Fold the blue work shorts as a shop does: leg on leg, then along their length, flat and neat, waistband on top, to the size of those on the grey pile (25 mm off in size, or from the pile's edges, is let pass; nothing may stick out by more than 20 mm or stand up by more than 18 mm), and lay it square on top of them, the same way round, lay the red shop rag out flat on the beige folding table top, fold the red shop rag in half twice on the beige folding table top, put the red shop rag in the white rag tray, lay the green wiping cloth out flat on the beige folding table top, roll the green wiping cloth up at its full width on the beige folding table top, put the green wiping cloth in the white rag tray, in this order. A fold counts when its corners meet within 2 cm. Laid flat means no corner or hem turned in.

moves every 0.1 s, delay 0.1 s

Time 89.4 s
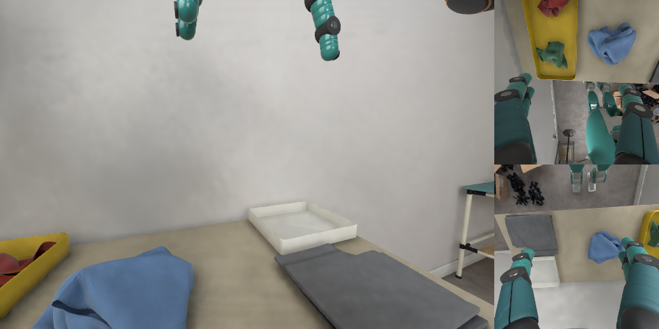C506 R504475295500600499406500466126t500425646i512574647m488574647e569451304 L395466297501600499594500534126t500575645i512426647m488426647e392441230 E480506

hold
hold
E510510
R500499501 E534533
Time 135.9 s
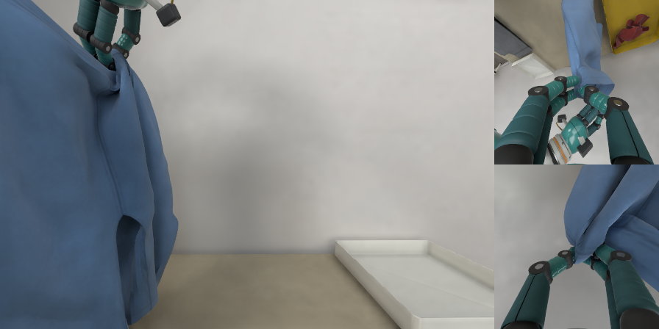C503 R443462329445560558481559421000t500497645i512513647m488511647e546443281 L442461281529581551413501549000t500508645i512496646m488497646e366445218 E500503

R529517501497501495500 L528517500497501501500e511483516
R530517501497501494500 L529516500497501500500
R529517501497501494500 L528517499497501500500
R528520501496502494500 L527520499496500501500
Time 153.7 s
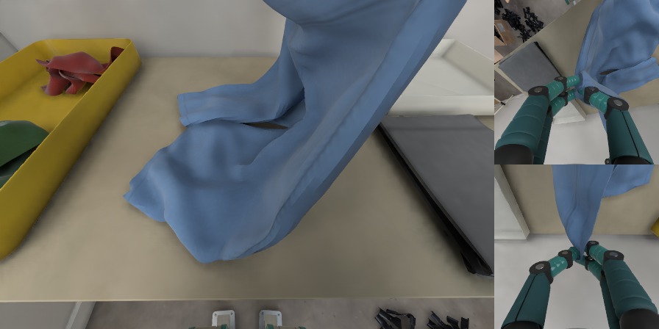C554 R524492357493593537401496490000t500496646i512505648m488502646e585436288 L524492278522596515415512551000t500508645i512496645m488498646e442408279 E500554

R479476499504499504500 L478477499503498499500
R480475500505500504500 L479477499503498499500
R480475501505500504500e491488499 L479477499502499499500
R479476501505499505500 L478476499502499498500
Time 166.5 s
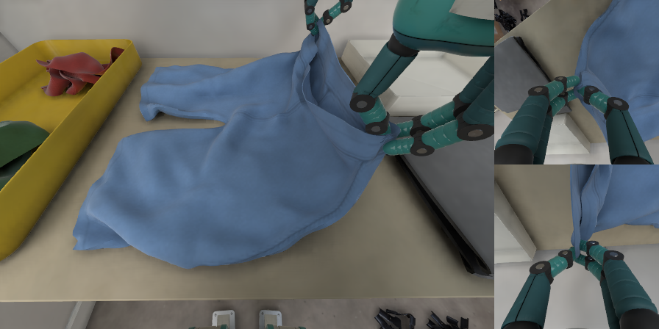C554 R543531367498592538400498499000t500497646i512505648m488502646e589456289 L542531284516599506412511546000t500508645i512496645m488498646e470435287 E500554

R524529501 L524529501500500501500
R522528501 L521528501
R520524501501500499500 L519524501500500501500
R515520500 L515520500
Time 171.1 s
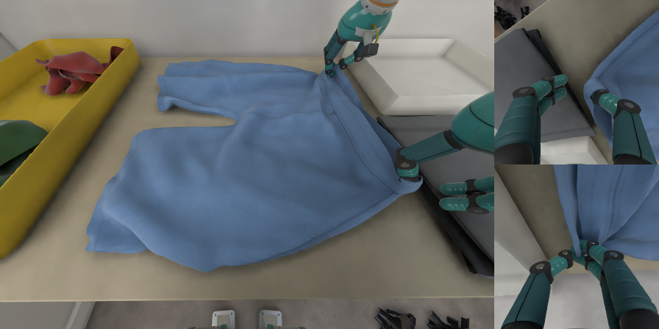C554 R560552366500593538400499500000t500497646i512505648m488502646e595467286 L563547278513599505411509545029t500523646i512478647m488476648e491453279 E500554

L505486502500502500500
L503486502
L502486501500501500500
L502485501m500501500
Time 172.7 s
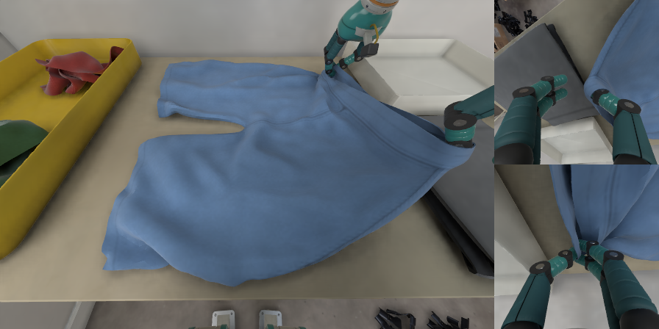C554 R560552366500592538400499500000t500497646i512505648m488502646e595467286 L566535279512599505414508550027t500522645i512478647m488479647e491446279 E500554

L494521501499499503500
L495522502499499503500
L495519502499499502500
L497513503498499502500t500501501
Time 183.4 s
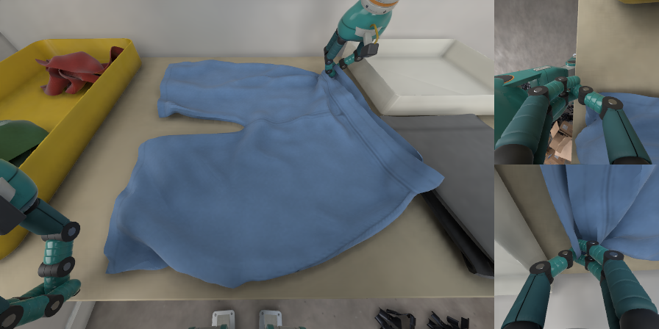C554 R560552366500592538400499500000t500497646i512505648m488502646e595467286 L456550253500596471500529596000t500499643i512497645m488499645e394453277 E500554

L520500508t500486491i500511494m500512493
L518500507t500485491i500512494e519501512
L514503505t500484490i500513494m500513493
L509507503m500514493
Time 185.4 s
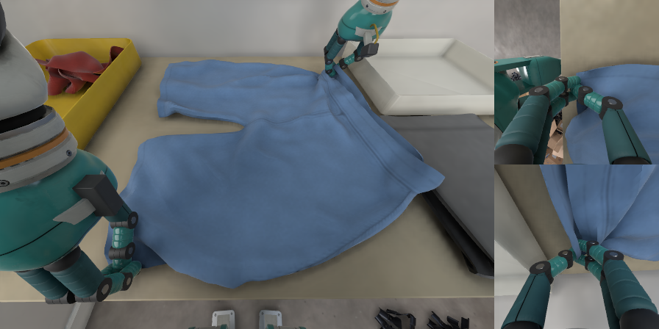C554 R560552366500592538400499500000t500497646i512505648m488502646e595467286 L467555257500596471499529596000t500499643i512498645m488500644e406458285 E500554

L500502500
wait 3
L498501499
L496501498
L494501498
L493501498
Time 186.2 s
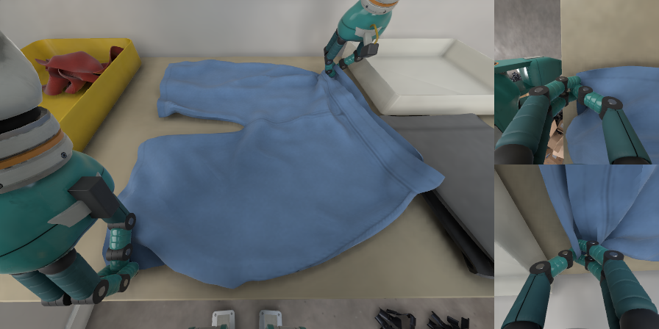C554 R560552366500593538400499500000t500497646i512505648m488502646e595467286 L466555256500596471499529596000t500499643i512498644m488500644e405458284 E500554

L492501497
L492501497
L491501497500501500500
L491501497
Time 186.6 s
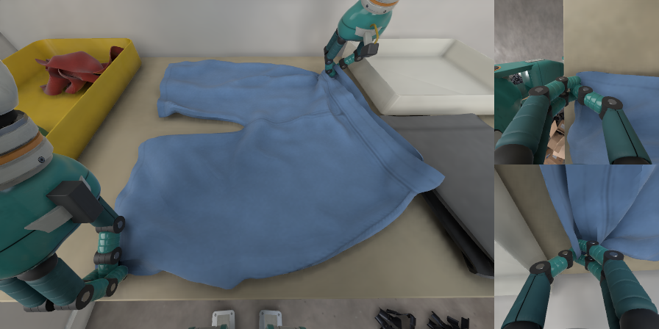C554 R560552366499592538400499500000t500497646i512505648m488502646e595467286 L463555256500596471499529596000t500499643i512498644m488500644e402458283 E500554

L491501497
L491501496
L491501496
L491500497
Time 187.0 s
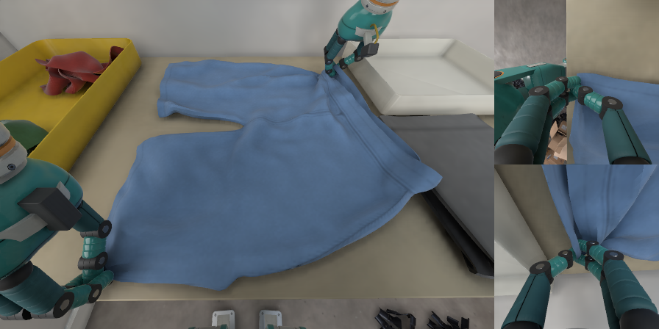C554 R560552366499592538400499500000t500497646i512505648m488502646e595467286 L460555254500596471500529596000t500499643i512498644m488500644e399457281 E500554

L491501497
L492501497
L493500497m500517490
L492500497
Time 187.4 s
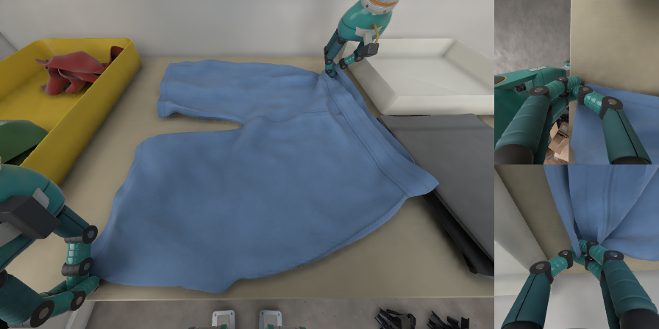C554 R560552366500592538400499500000t500497646i512505648m488502646e595467286 L456556253500596471500529596000t500499643i512498644m488500644e396457278 E500554

L493501497
L494501497
L494502498
L496502499
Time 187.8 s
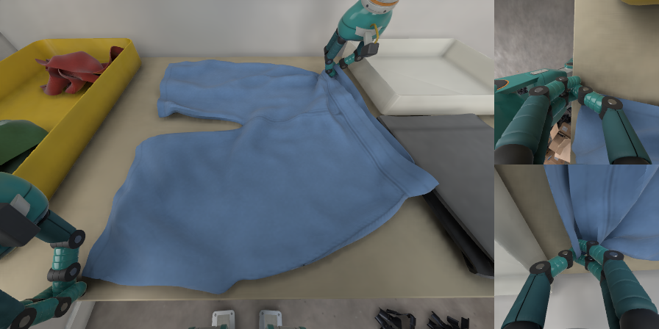C554 R560552366500592538400499500000t500497646i512505648m488502646e595467286 L453556252500596471500529596000t500499643i512498644m488500644e393456276 E500554

L497502499t500487492i500510495m500511495
hold
Li500511494
Lt500485491m500512494
Li500512494
hold
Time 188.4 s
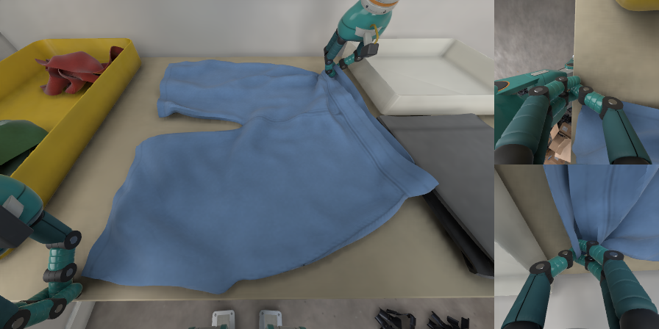C554 R560552366500593538400499500000t500497646i512505648m488502646e595467286 L452556251500596471500529596000t500499643i512498644m488500644e392456275 E500554

Lt500486491
hold
Lt500485491
Lt500485490
hold
hold
Lt500483489i500514493m500514493
Li500514492
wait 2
Lm500514492
Lt500482488
hold
Li500515492m500515492
Lt500481488
hold
Rt500527482i500477487m500481489 Lt500482488
Rt500512491i500490493m500493495 Li500514492m500514492
Rt500491498i500508498m500511499
Rt500480500i500517499m500520500 Lm500515492
Rt500478501i500518500m500522501 Li500515492
hold
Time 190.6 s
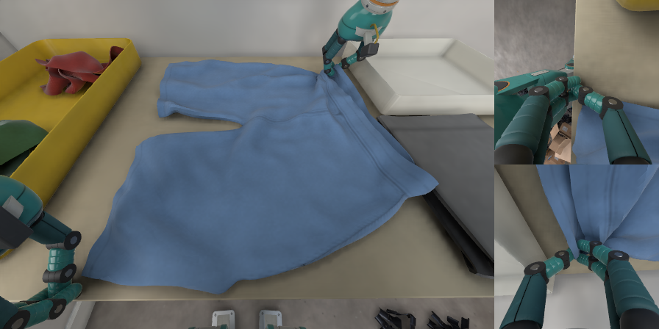C554 R560552366500593538400499500003t500490644i512511646m488509645e595467286 L452556251500596471500529596000t500499643i512498644m488500644e392456275 E500554

Rt500494500i500506500m500506501
Rt500499500i500501500
Rt500502500
Rm500499500
Rt500501500
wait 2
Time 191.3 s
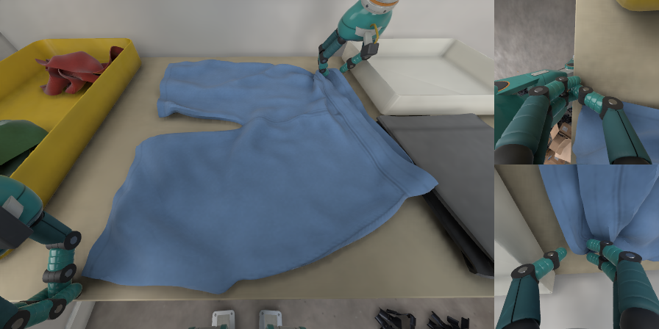C554 R560552366500593538400499500029t500476645i512522646m488522647e595467286 L452556251500596471500529596000t500499643i512498644m488500644e392456275 E500554

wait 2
R501492497t500496500i500504500m500504500 L499492501t500484489i500513493m500513493
R502482494 L498483503t500498496i500501498m500500498
R502474493 L498474506t500518502i500484502m500483502
R501473492499498499500 L499470508t500525503i500479502m500480502
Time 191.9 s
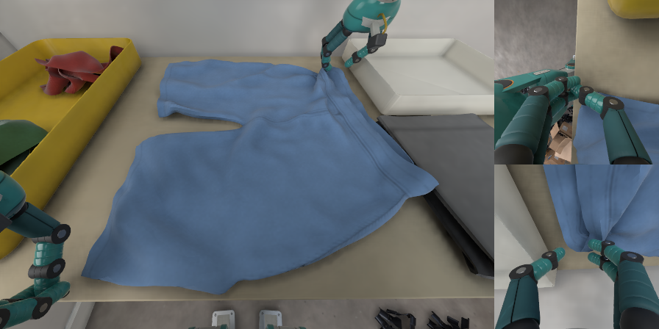C554 R561547365500592538400499500035t500473645i512525646m488525647e597464285 L452551252500596471500529596000t500500642i512497644m488498644e391453274 E500554

R501475493498493498500 L500471512502500500500t500525504i500478503m500481503e496474492
R500479495497488496500 L500474515504500500500t500517502m500485501
R499482497497486496500 L501476519505500500500i500493500m500491500
R498485497496485496500 L501478522506500500500t500503500
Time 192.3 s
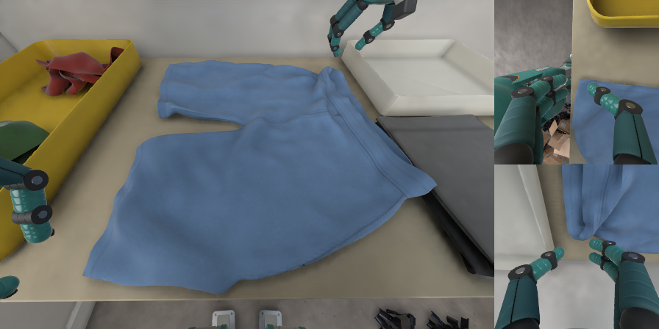C554 R561537362499594535401504487037t500473645i512526646m488526647e601458283 L452539258500597475500525597032t500526645i512476647m488478647e388443270 E500554

R498484498496485495500 L500479525506500500500
R498486499497486495500 L500480527506500500500
R497488499497486496500 L500481528506500500500
R497489499496485496500 L500482529506500500500e501486497
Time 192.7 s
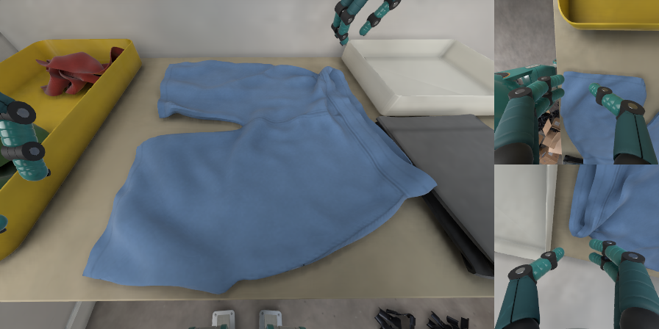C554 R560530361498595530407509465037t500473645i512526646m488526647e600454284 L452529270500599485500515599037t500527645i512474646m488474646e387436267 E500554

R497490498496485495500e494492503 L500483530505500500500
R497490498497485495500 L501485531505500500500
R497486500498485496500 L501484533506500500500
R497492497496486496500 L502487532506500500500
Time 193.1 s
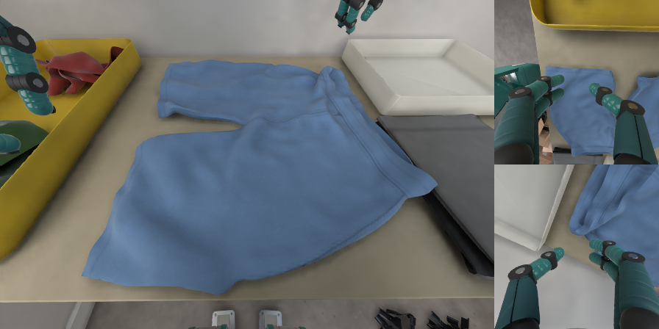C554 R558525360498597525418513444037t500473645i512526646m488526647e599451285 L452521283500600493500507600037t500527645i512474646m488474646e388430266 E500554

R498489497496486496500 L502487532505500501500
R498486497497485496500 L502486531504500501500
R498487497497485497500 L501487531503500500500
R497487496496485498500 L500488532
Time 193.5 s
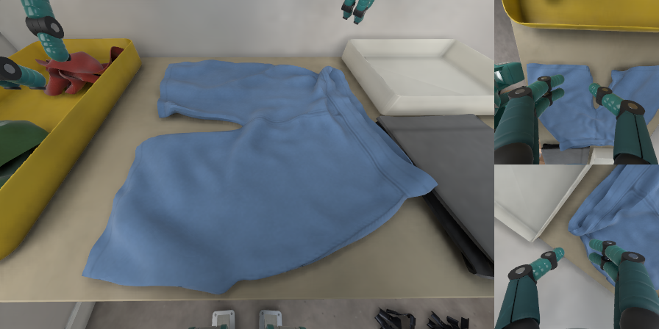C554 R557520359499598520434514427037t500473645i512526646m488526647e597449285 L453515298500600499500501600037t500527645i512474646m488474646e390429268 E500554

R498487495496485498500 L501488534
R498486495496485498500 L502489535
R498486495496485499500 L502489535e515498512
R498487495496485499500 L502490535
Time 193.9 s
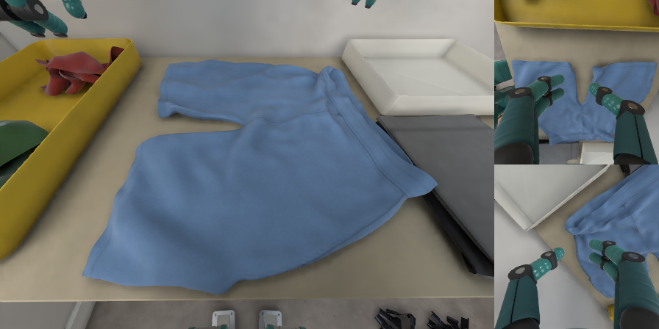C554 R556514357498599513453511412037t500473645i512526646m488526647e596447286 L454510313500600500500500600037t500527645i512474646m488474646e394429271 E500554

R499487494496485498500e496492501 L502490536
R498487494496485498500 L501491537
R498487493496485498500 L500491539
R499487493496485499500 L501491540
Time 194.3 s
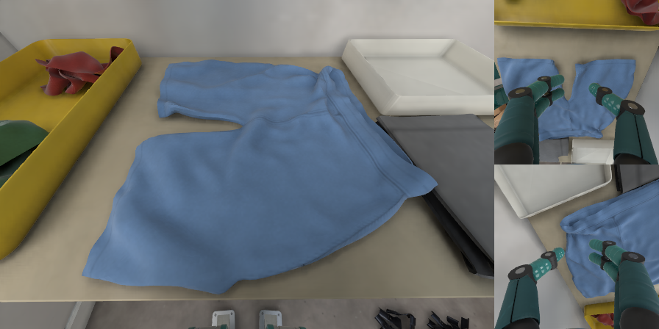C554 R556508354498600507475506403037t500473645i512526646m488526647e595444286 L454506329500600500500500600037t500527645i512474646m488474646e402429277 E500554

R499487493496486499500 L503492538
R500489493496488498500 L504495533
R499491494497490498500 L502496527
R500493495498493499500 L500497521
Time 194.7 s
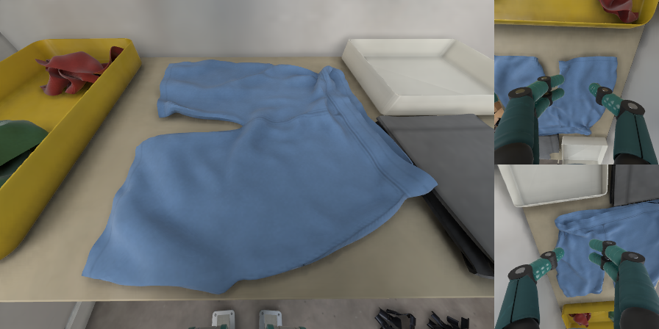C554 R555503351499600501495501400037t500473645i512526646m488526647e594442286 L455503345500600500500500600037t500527645i512474646m488474646e412432284 E500554

R500496497499496500500 L500499511
L500500503
hold
hold
R500505500 L500504500499500500500
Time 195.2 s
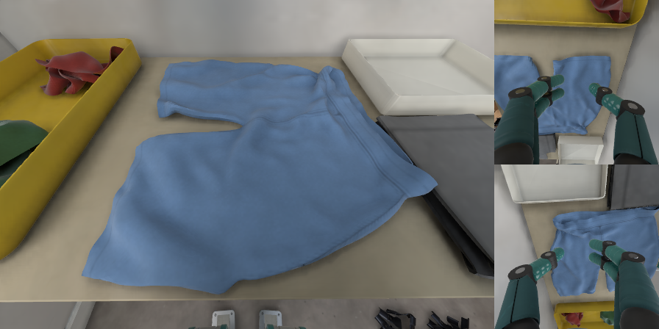C554 R555501350500600500500500400037t500473645i512526646m488526647e594441286 L455502349500600500500500600037t500527645i512474646m488474646e416434286 E500554

R500515501499500500500e505521507 L500513500498500500500e495512506
R500525501498500500500e511539513 L500524500498500500500e488523511
R500532500497500500500e515548514 L499531500e483532514
R500525501e514544511 L500524502500500500500e483531511
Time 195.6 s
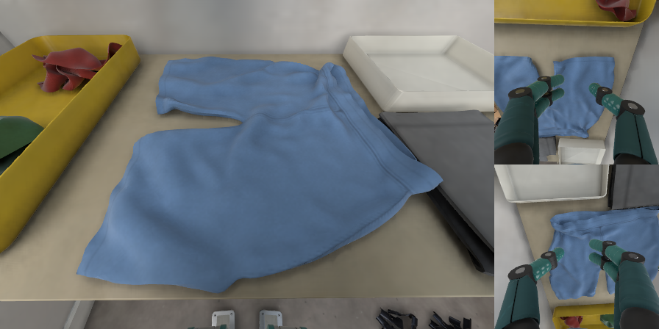C554 R553508350500600497501497400037t500473645i512526646m488526647e593450289 L453509348500600497500503600037t500527645i512474646m488474646e412439289 E500554

R500520499e512539509 L500520500e486529509
R500519499e510537508 L500518499e487529507
R500518500501500500500e507535507 L500517500501500500500e488530506
R500516501e506531506 L500516500e491527505
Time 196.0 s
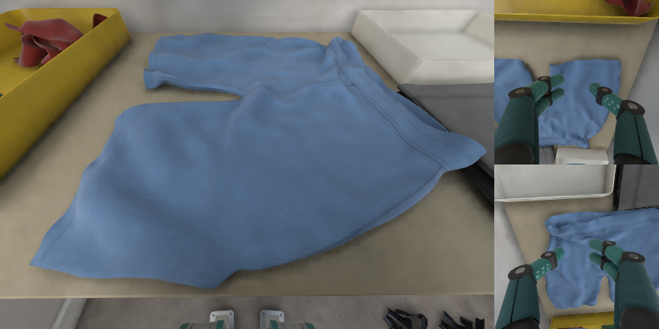C554 R552507349499600497502497400037t500473645i512526646m488526647e598457294 L452508348500600497499503600037t500527645i512474646m488474646e405442291 E500554

R500515500e504530506 L500515500e492526505
R500518499501500500500e503533506 L500518500e493530505
R500516500e503531505 L500516500501500500500e494529504
R500515500e501530505 L500516500e494530504
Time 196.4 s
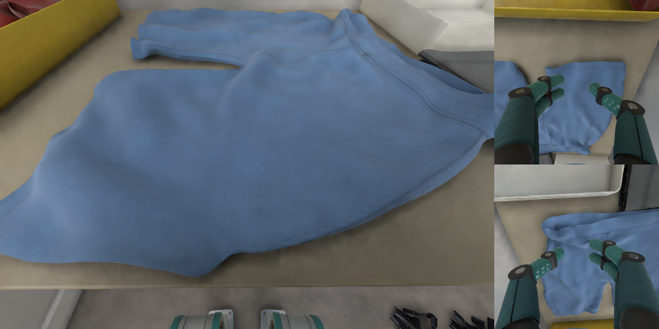C555 R552503350499600498501498400037t500473645i512526646m488526647e600459296 L452503350500600498500502600037t500527645i512474646m488474646e401442296 E500554

R500513500e499530505 L500514500501500500500e495531504
R500509501501500500500e499525505 L500509500e497526503
R499503500 L500502500e499515502
R500499500e498505501
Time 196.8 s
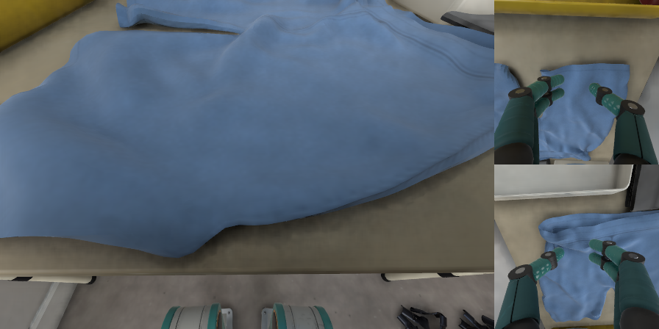C554 R552497354499600499501499400037t500473645i512526646m488526647e601460302 L452498352500600500499500600037t500527645i512474646m488474646e399444300 E500554

hold
L500504500500500500500
hold
L500501501
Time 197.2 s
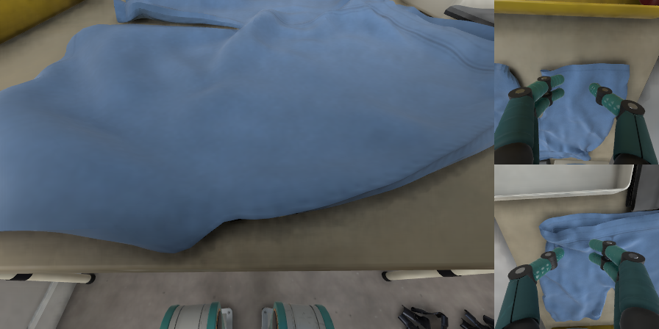C554 R552495354499600499501499400037t500473645i512526646m488526647e601460303 L452496353500600500499500600037t500527645i512474646m488474646e399444300 E500554

R499501503 L500501507
R499502508e496495503 L501501515
R499503514e494490504 L502502524
R499503517e493488505 L503504530
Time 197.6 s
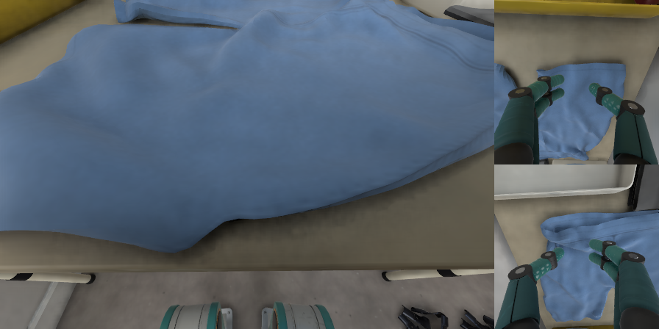C554 R552495356499600499501499400037t500473645i512526646m488526647e600459303 L452496356500600500499500600037t500527645i512474646m488474646e401444302 E500554

R499504518e491489506 L503505531
R499506518 L502507531
R498507516501500500500 L502507529
R498511514 L501511526
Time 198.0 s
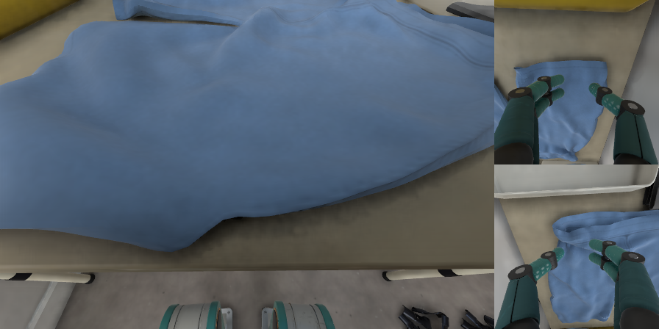C554 R552496364499600499501499400037t500473645i512526646m488526647e596454306 L453497370500600500499500600037t500527645i512474646m488474646e412445307 E500554

R498511512 L501512522
R498512510 L501512518
R499515508 L501514514
R499517506 L501516511
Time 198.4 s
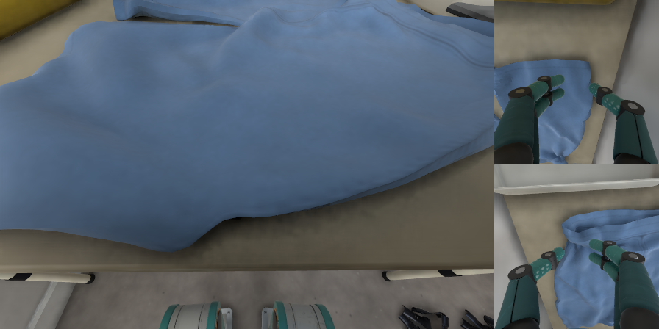C554 R551501369499600499501499400037t500473645i512526646m488526647e591456308 L454502379500600500499500600037t500527645i512474646m488474646e424448311 E500554

R499520504 L500521508
R499524502 L500523506
R500522501 L500520504
R501517501 L500515502
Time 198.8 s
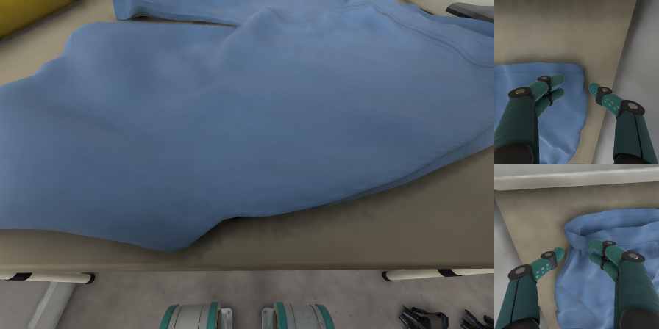C554 R550510371500600499501499400037t500473645i512526646m488526647e589460308 L454511383500600500499500600037t500527645i512474646m488474646e429452313 E500554

R501510500 L499509501
L500504500
R500500500
hold
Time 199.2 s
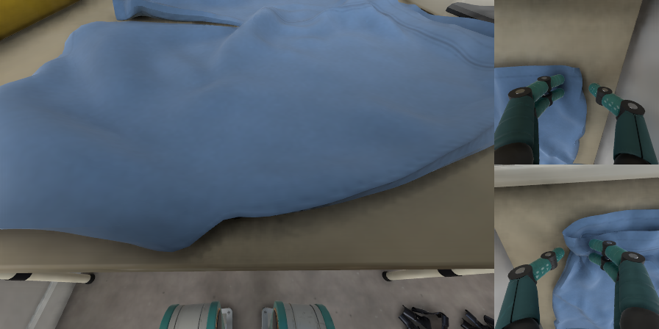C554 R550515371500600500501500400037t500473645i512526646m488526647e590463308 L454515384500600500499500600037t500527645i512474646m488474646e430454313 E500554

hold
R502501501 L499501500
R504502501500501500500 L499502501
R505503502 L498503501
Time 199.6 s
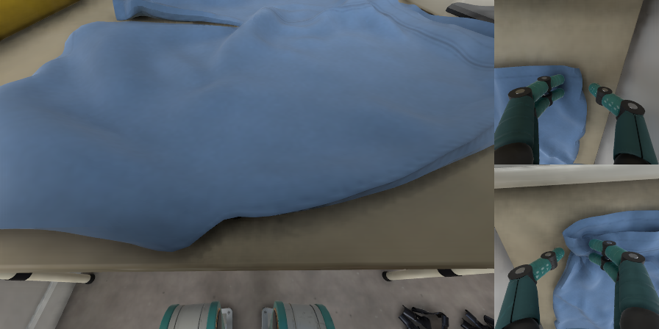C554 R551515372500600500501500400037t500473645i512526646m488526647e590463308 L454515384500600500499500600037t500527645i512474646m488474646e430455313 E500554

R505503502 L498503500
R503502501
hold
hold
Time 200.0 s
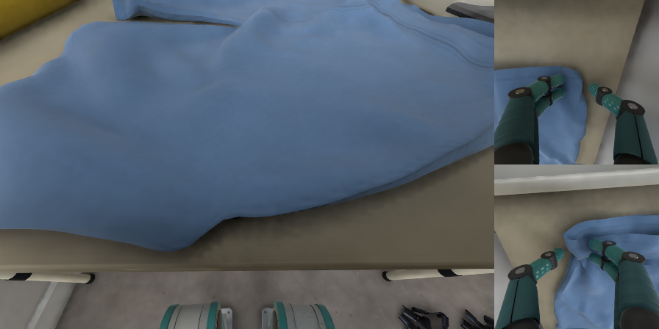C554 R553516372500600500500500400037t500473645i512526646m488527647e590463308 L453516384500600500499500600037t500527645i512474646m488474646e430455313 E500554

L500501500
R500502500 L500502500
R500503500 L500503500
R500503500
R500502500 L500503500m500499501
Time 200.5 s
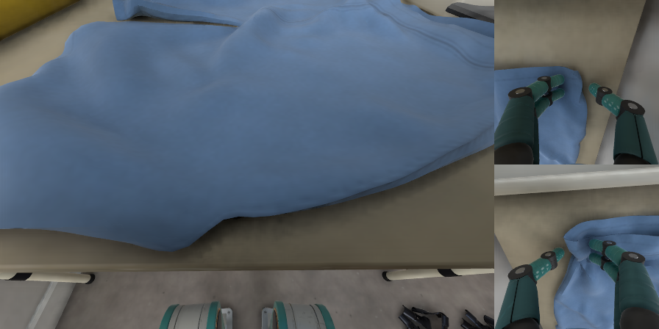C554 R553517372500600500500500400037t500473645i512526646m488526647e590463308 L453517384500600500499500600036t500527645i512474646m488474646e430455313 E500554

R500502500
R500503500
hold
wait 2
R500502501t500505500i500496500m500496500 Lt500495500i500504500m500505500
